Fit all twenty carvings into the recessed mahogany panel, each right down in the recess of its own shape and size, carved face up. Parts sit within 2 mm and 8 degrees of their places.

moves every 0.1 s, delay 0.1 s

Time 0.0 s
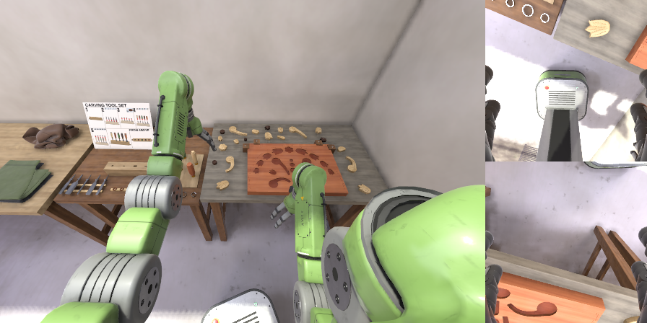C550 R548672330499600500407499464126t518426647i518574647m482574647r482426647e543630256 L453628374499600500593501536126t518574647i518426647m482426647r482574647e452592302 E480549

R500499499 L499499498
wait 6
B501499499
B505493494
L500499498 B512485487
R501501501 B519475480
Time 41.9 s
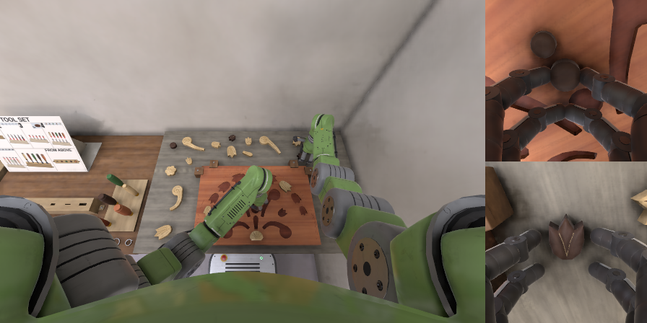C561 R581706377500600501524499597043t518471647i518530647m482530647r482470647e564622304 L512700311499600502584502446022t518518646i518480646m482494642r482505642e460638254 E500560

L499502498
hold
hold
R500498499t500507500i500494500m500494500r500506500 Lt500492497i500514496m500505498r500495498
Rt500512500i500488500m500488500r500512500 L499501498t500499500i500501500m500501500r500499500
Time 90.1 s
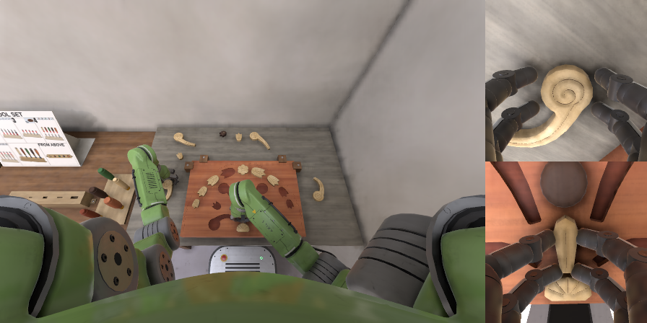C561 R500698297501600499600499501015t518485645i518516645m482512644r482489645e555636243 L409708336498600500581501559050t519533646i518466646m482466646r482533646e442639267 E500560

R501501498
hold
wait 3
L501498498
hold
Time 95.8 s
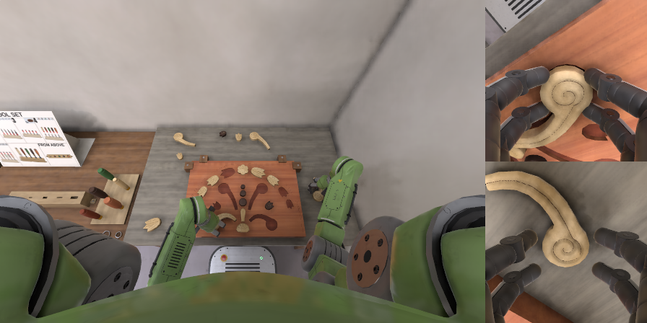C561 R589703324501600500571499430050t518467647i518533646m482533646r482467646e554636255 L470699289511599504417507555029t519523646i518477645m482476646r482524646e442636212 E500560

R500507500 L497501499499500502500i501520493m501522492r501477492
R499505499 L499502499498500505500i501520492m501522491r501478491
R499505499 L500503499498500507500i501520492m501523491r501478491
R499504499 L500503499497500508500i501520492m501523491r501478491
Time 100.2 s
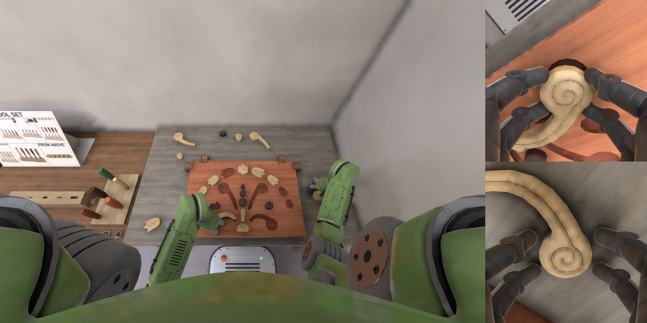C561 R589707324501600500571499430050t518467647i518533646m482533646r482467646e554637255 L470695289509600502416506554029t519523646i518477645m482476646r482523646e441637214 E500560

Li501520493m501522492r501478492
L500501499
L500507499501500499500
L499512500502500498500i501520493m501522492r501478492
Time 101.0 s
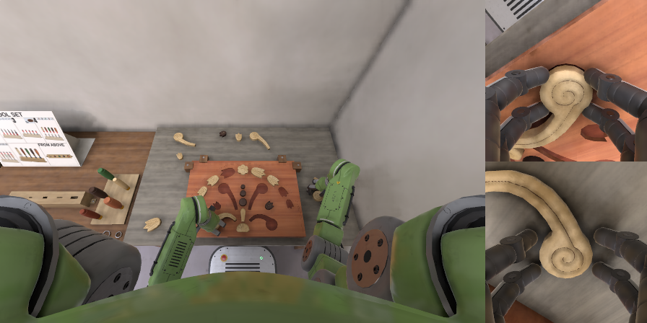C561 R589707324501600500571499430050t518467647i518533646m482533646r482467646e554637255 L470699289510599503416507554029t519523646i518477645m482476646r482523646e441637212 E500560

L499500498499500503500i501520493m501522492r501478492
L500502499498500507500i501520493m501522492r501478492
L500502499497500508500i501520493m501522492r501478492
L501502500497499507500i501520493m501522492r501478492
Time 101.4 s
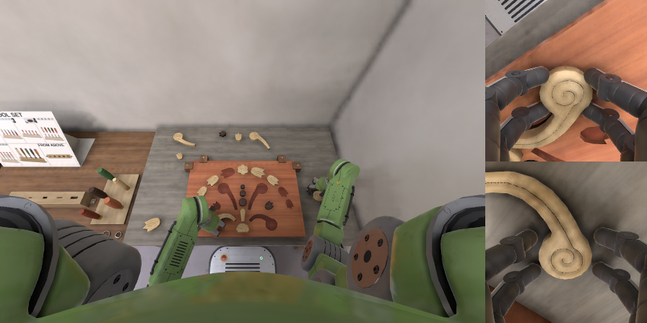C561 R588707324501600500571499430050t518467647i518533646m482533646r482467646e554637255 L469700289504600501416503555029t519522646i518477645m482476646r482523646e439638216 E500560

L501502500498499505500i501520493m501522492r501478492
L501501499499500503500i501520493m501522492r501478492
Li501520493m501522493r501478492
Li501520493m501521493r501478492
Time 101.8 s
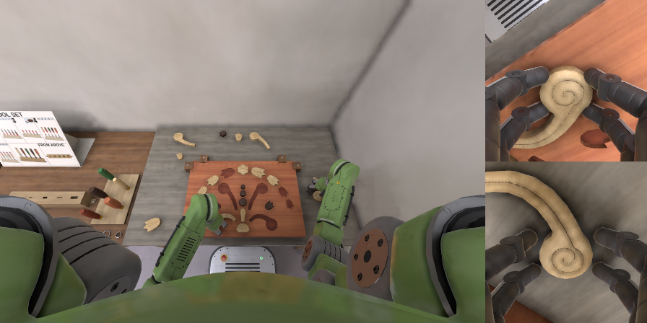C561 R589707324501600500571499430050t518467647i518533646m482533646r482467646e554637255 L470700289498600499416499554029t519523646i518477645m482477645r482523646e439639219 E500560

Li501520493m501521493r501478492
Li501520493m501521493r501478492
Li501520493m501521493r501478492
R500499499499499500500 Li501520493m501521493r501478492
R500498499 Li501520493m501521493r501478492
Li501520493m501521493r501478492
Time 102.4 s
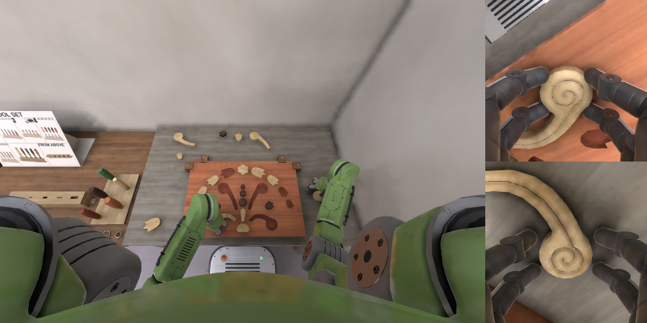C561 R589707324501600499572499431050t518467647i518533646m482533646r482467646e554637255 L470700289498600499416499554029t519523646i518477645m482477646r482523646e439639219 E500560

R500499499 Li501520493m501521493r501478492
Li501520493m501521493r501478492
Li501520493m501521493r501478492
Li501520493m501521493r501478492
Re500503500 Li501520493m501521493r501478492
Re500509500 Li501520493m501521493r501478492e500502500
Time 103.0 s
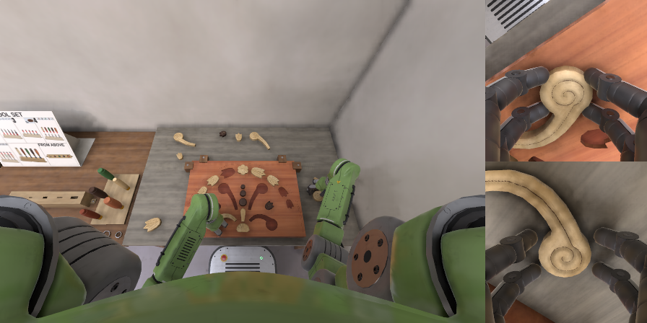C561 R589706324501600499572499431050t518467647i518533646m482533646r482467646e554637255 L470700289498600499416499554029t519523646i518477645m482477645r482523646e439639219 E500560

Li501520493m501521493r501478492
Li501520493m501521493r501478492
Li501520493m501521493r501478492
Li501520493m501521493r501478492
Li501520493m501521493r501478492
Li501520493m501521493r501478492
Li501520493m501521493r501478492
Li501520493m501521493r501478492
Li501520493m501521493r501478492
Li501520493m501521493r501478492
Li501520493m501521493r501478492
Li501520493m502521493r501478492
Rt500506499i500495500m500495500r500505500 Lt499493498i501511497m501511497r501488497
R500500499500500501500t500512499i500489500m500489500r500511500 Lt500501500i500501500m500501500r500499500
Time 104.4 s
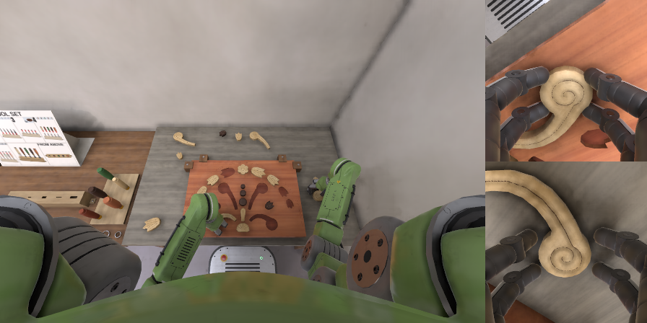C561 R589705324501600499572498431050t518467647i518533646m482533646r482467646e554638255 L470699289498600499416499554029t519523646i518477645m482477646r482523646e439638219 E500560

Rt500512500i500488500m500488500r500511500 L500500499i500499500m500499500r500501500
Rt500502500i500497500m500497500r500503500 Lt500501500i500498500m500498500r500501500
Rt500506498i500491497m500490497r500509497 Lt500501500i500498500m500498500r500501500
Rt500512495i500482493m500480493r500518494 L500499499t500502500i500498500m500497501r500502500
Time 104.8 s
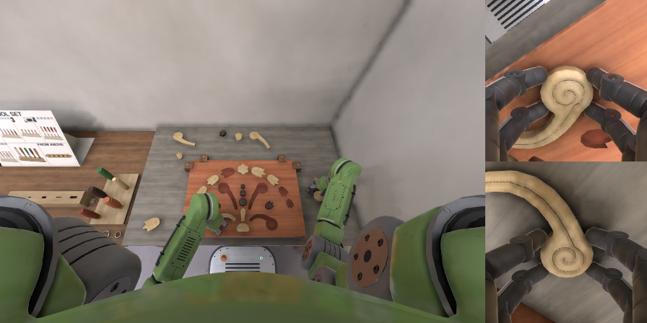C561 R589705323500600499572499431035t518475647i518526647m482526647r482474646e554638255 L470699289498600499416499554034t519525646i518475646m482475645r482526646e439638219 E500560

R499496499t500516494i500477492m500476491r500523492 L499497500t499509500i500491500m500490501r500509500
R498490499t500510497i500487496m500485495r500514496 L499494500t499513500i500488501m500485501r500513500
R492483501501497500500 L495492504500501500500t499510500m500489500r500510500
R482476505500493500500m500486496 L488490511500503499500t500504500i500495500m500495500r500504500
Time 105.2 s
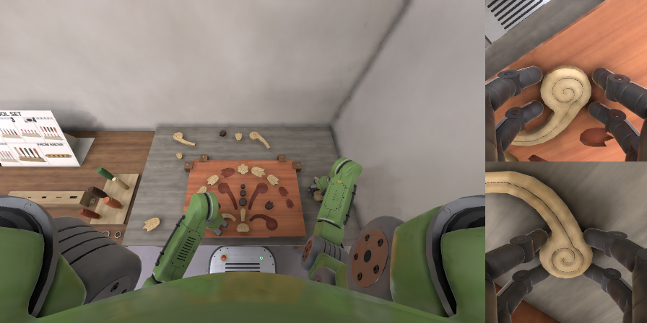C561 R588703323500600499572499431030t519477646i518523645m482524646r482476646e554637255 L470697289498600499416499554053t518535646i518466646m482465647r482535646e439638219 E500560

R467474510500486500500 L478490520500505499500
R452476514500479500500t500511496i500485495m500483494r500517494 L467493529500507499500m500501500
R442482513500473500500t500513495i500483494m500481493r500519493 L457497532500509499500
R436488507500469501500t499515495i500480493m500479492r500522492 L448499531500510499500
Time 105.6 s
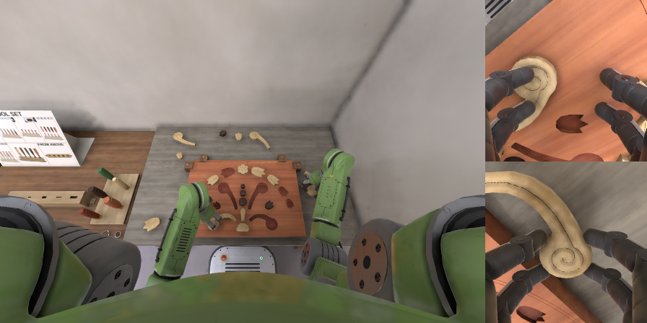C561 R573693328501600499586499450030t519477646i518523645m482524646r482476646e552635254 L459694299500600498421501561058t519537646i518463646m482462646r482537646e449639224 E500560

R436495496501465502500 L442500523501512500500
R438499482501462503500t499514495 L438500512501513501500
R446499467502462504500 L436500499500513501500
R455499452503463505500 L437500487500513502500
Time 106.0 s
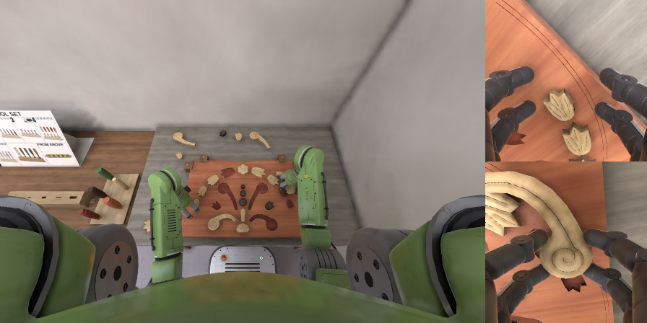C561 R547691323500600500600500499030t519477645i518523645m482524645r482476645e551634244 L435694306502600499433502574058t519537646i518463646m482462647r482537646e456640233 E500560

R465500444503466505500 L439502477501512502500
R474502440503470505500 L444505470500511502500
R482503445503475504500 L453509469500509502500
R489503454502481504500e516494457 L465512473500507501500e504499502
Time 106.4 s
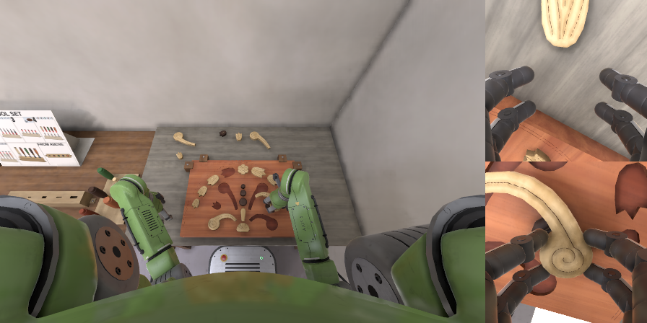C561 R534691301493600504590505544030t519477645i518523645m482524645r482477645e557630222 L411696297501600499446502584058t519537646i518463646m482462647r482537646e459640238 E500560

R494503468501487503500 L478512481499505501500e503501503
R497503482501493502500 L488508489
R499502493500497501500t499511496i501484495m501482494r501517494 L494504496
R500501498t499509497i501488496m501486496r501514496 L498502499500500501500
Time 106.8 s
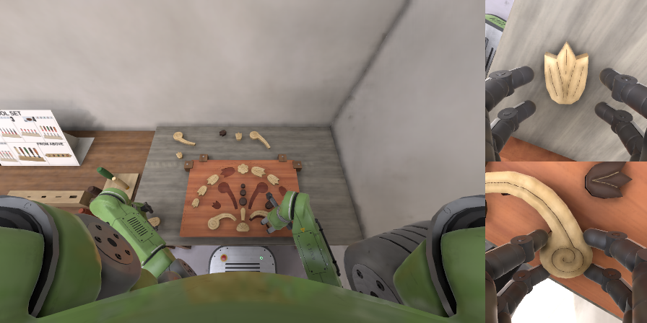C561 R531691289490599505581506558030t519477645i518523645m482524645r482477645e561629214 L402699290501600499451502587058t519537646i518463646m482462647r482537646e460639239 E500560

Ri501488496m501486496r501514496
Ri501488496m501486496r501514496
Rm501486496r501514496
R500504500 L500501499
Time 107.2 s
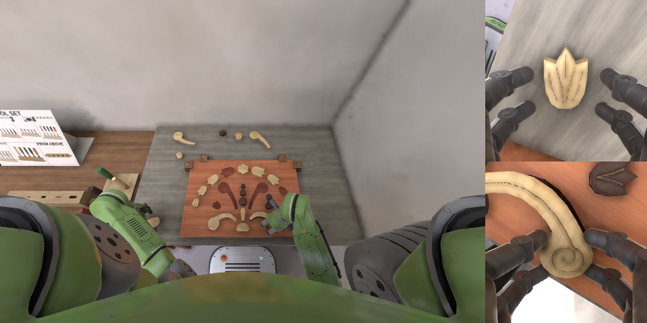C561 R531691289489599504581506559030t519477645i518523645m482524646r482476646e561629214 L402699290500600499451501587058t519537646i518463646m482462647r482537646e460639239 E500560

R499512500499502501500 L500504499
R500514499 L500506500
R502509499 L501507500
R503503498i501487496m501485495 L500507500
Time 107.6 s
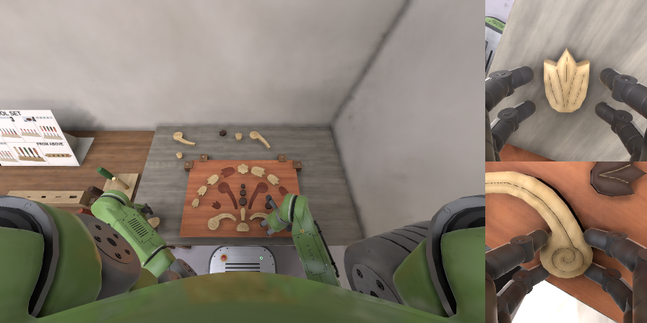C561 R531696289489599503582508557030t519477645i518523645m482524646r482476646e560630214 L402702290500600499451501587058t519537646i518463646m482462647r482537646e460640239 E500560

R503501498t499510497i501486496m501485495r501515495 L500508499
R502502499499500499500t499512496i501484495m501482494r501518494 L501507499
R501503499498500496500t499514495i501481494m501480493r501520493 L501506499
R500503499497500493500i501480493m501479493r501521492 L500504500
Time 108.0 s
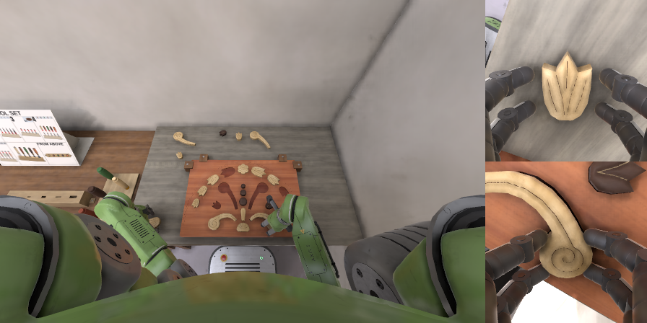C561 R532696289491600502582506557030t519477646i518523645m482523645r482476646e561630215 L402705289500600499451501587058t519537646i518463646m482462647r482537646e461640239 E500560

R499504499497500492500i501481493m501479493r501521492 L500503500
R498503499498500494500i501481493m501480493r501521492 L501502500
R498503500499500496500
R499502500499500498500
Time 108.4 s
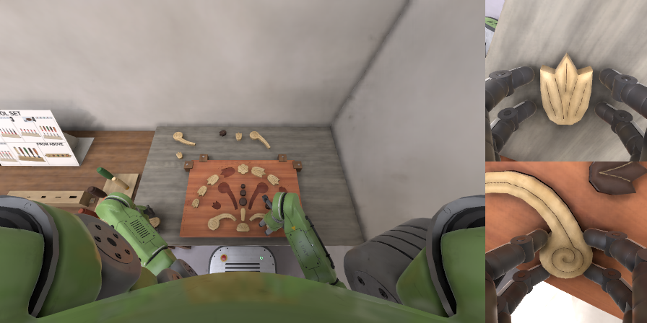C561 R531697289500600500582500557030t519477645i518523645m482523645r482476645e563631220 L402706289500600499451501587058t519537646i518463646m482462647r482537646e460640239 E500560

hold
hold
hold
Rt500507498i501490497m501489497r501511497 Lt500495500i500505500m500506500r500495500
R499501499t500501500i500499500m500499500r500501500 Lt500489500i500511500m500511500r500489500
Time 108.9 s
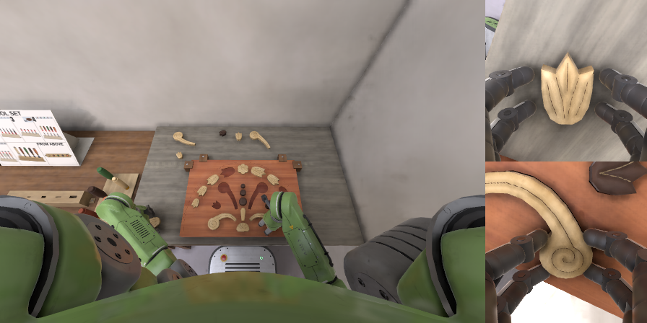C561 R531697289501600499582500557030t519477645i518523645m482524645r482476645e563631220 L402706290500600499451501587056t519536646i518464646m482463647r482536646e460640239 E500560

Rt500499500i500501500m500501500r500499500 L500500501t500488500i500512500m500512500r500488500
Rt500498500i500501500m500501500r500498500 Lt500499500i500501500m500502500r500498500
R500500500t500497500i500502500m500501500r500498500 Lt500496499i500508498m500507498r500493498
R500498500t500497500i500502500m500502500r500497500 L501499499t500489496i500519494m500516495r500485495
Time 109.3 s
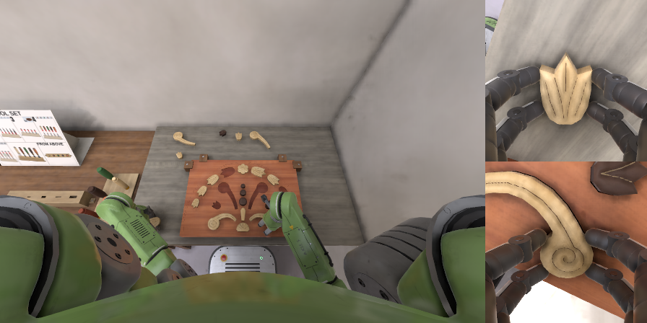C561 R531697289501600499582500557035t519475646i518525645m482526645r482474646e563631220 L402706290500600499451501587044t519530646i518470646m482471646r482528646e460640239 E500560

R500493500t499490501i500510501m500510501r500491501 L501494499t500482495i500526492m500524492r500476492
R500487500501500500500i500512501m500511501r500491501 L504487500i500524493m500522493
R500484500i500509501m500508501 L514480501m500521493r500478493
R500484499i500503500m500503500e501500500 L525474501r500479493
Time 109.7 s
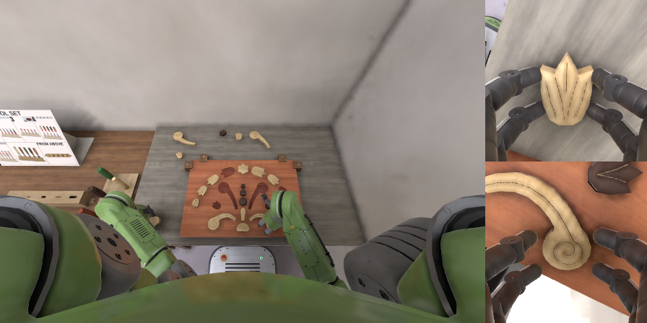C561 R531692289501600500582499557054t518465647i518536646m482536646r482466647e563630220 L405701290500600499451501587040t519528646i518472646m482474646r482526646e462639237 E500560

R500490499 L527474502
L522478502
L512486502
L504494501
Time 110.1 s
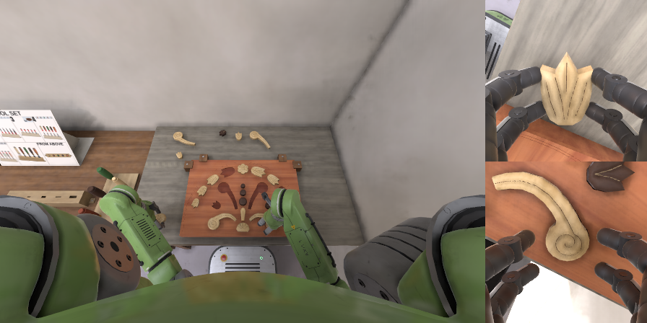C561 R531690289501600500582499557055t518465647i518536646m482536646r482465647e563630220 L413692291500600499451501587040t519528646i518472646m482474646r482526646e463637233 E500560

hold
hold
hold
hold
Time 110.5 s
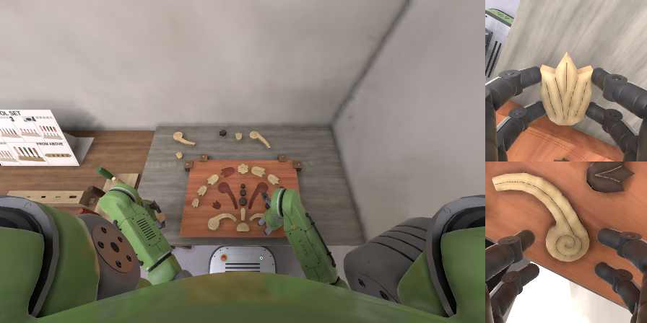C561 R531690289501600500582499557055t518465647i518536646m482536646r482465647e563630220 L413692291500600499451501587040t519528646i518472646m482474646r482526646e463637233 E500560

hold
R501500500
hold
R501500500
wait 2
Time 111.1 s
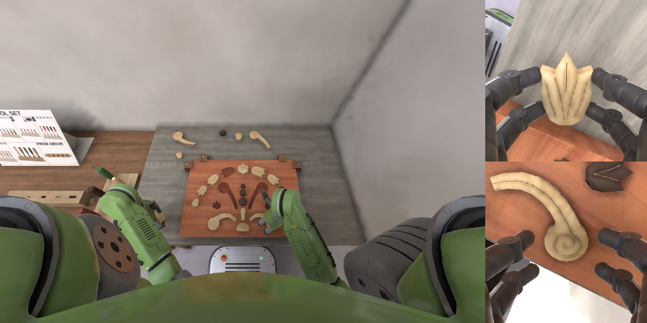C561 R531690289501600500582499557055t518465647i518536646m482536646r482465647e563630220 L413692291500600499451501587040t519528646i518472646m482474646r482526646e463637233 E500560

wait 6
B503501500
B512505500
B525510500
B539515499
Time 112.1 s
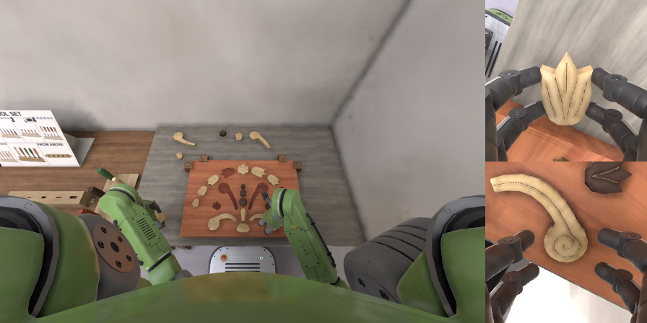C561 R531690290501600501582499557055t518465647i518536646m482536646r482465647e561630224 L413691292500600499451500587040t519528646i518472646m482474646r482526646e462637237 E500560

B548519499
B553521499
B553521500
B548519499
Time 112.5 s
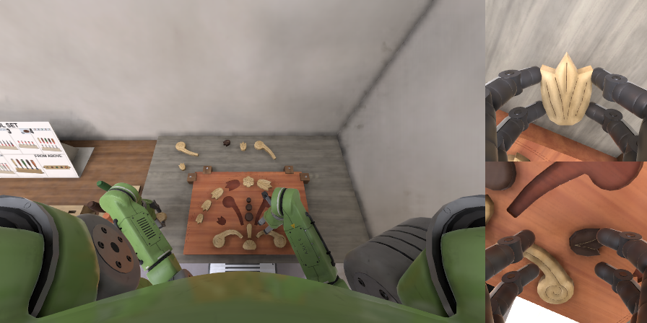C561 R531690289501600500582499557055t518465647i518536646m482536646r482465647e562630222 L413692291500600499451501587040t519528646i518472646m482474646r482526646e462637235 E500560

R501499496501500500500 B538515499
B525510500
R503499494
hold
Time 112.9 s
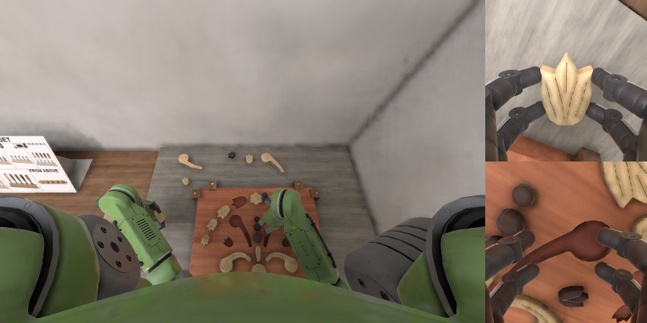C562 R532690288501600500582499557055t518465647i518536646m482536646r482465647e565630217 L414692289501600498451502587040t519528646i518472646m482474646r482526646e465636230 E500560

hold
hold
hold
hold
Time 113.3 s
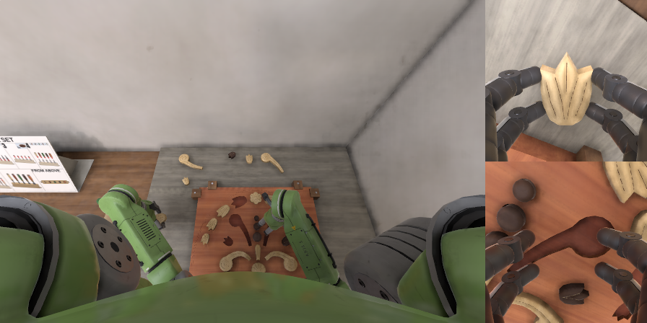C561 R531690290501600501582499557055t518465647i518536646m482536646r482465647e562630222 L413691292500600499451501587040t519528646i518472646m482474646r482526646e463637234 E500560

hold
hold
hold
hold
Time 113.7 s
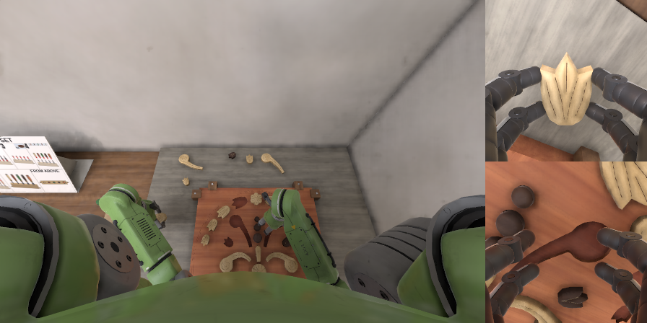C561 R531690289501600500582499557055t518465647i518536646m482536646r482465647e563630219 L413692291500600499451501587040t519528646i518472646m482474646r482526646e464637232 E500560

hold
R500500504500503500500 L503500503t500483495i500524492m500520494r500480494
R500500511500509500500 L508500508
R500500524500520500500 L518499517500501500500
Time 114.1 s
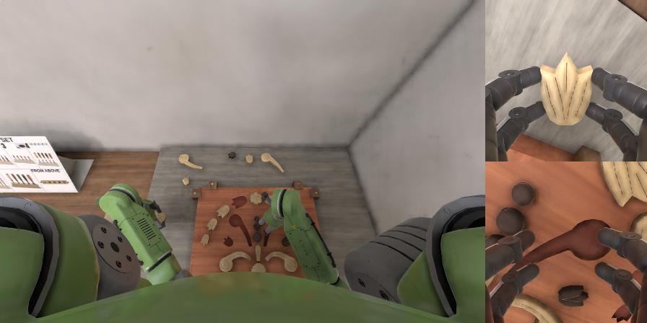C561 R531690291501600500584499554055t518465647i518536646m482536646r482465647e562631222 L414692292500600499451501587040t519528646i518472646m482474646r482526646e463637233 E500560

R500499537500531500500 L529499525500502500500
R500499549500541500500 L542500532500502500500
R500499556500547500500 L552500536500502500500
R500499557500550500500 L558500534500502499500
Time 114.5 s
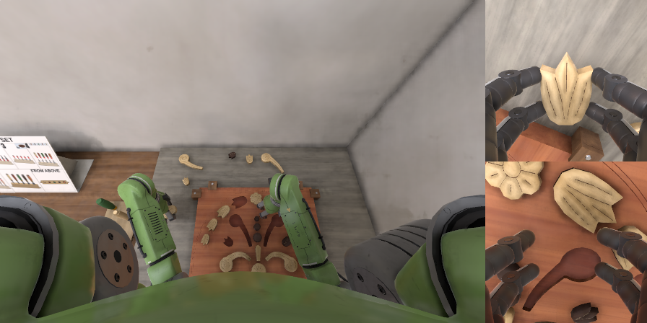C561 R531690307501600500600499508055t518465647i518536646m482536646r482465647e554636238 L428691303499600498453501588040t519528646i518472646m482474646r482526646e456638233 E500560

R501499555500549500500 L561500529500503499500
R502499553501548500500 L563500522500503501500
R502499551501547499500 L565499517500502502500
R501498551501547499500 L566499510500502502500
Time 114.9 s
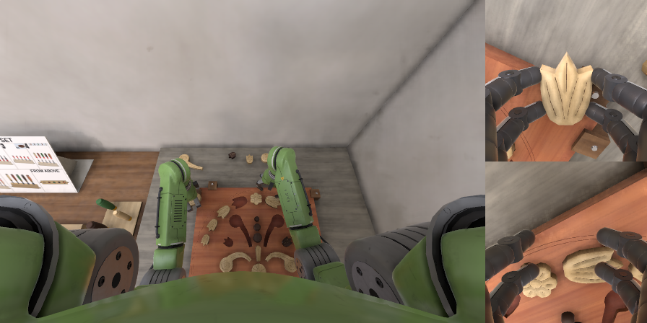C561 R531690330500600498581499441055t518465647i518536646m482536646r482465647e548638259 L453692314497600497456501590040t519528646i518472646m482474646r482526646e451640240 E500560

R499499551501546500500 L566499505499503503500
R499500551501546500500 L566499498498503503500
R500501551501545500500 L564500494498502503500
R501505549502544500500 L553501491499501502500
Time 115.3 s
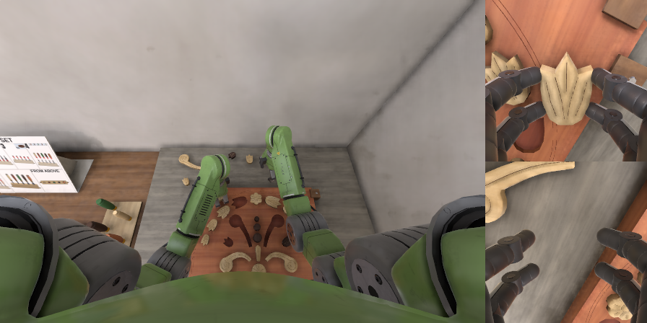C561 R530690353500600498526498403055t518465647i518536646m482536646r482465647e544634280 L480692316491599496460500592040t519528646i518472646m482474646r482526646e454640250 E500560

R501510545502542500500 L541502490499501502500
R500514537501535500500 L525502491
R499515529501527500500 L513501495
R498512517502517500500 L504500497
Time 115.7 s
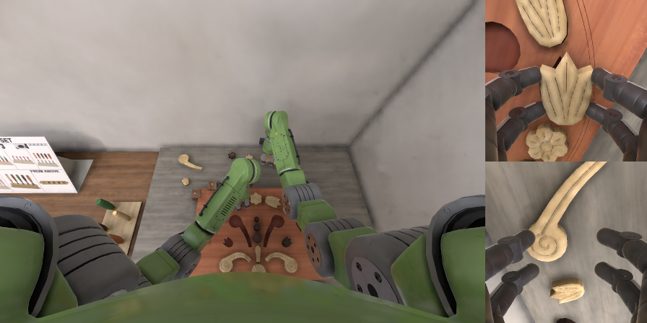C561 R530695371499600498471497404055t518465647i518536646m482536646r482465647e542628296 L495693313487599494461500592040t519528646i518472646m482474646r482526646e458640253 E500560

R498507507502508500500
R499503501
R500500499501500500500
L500500499
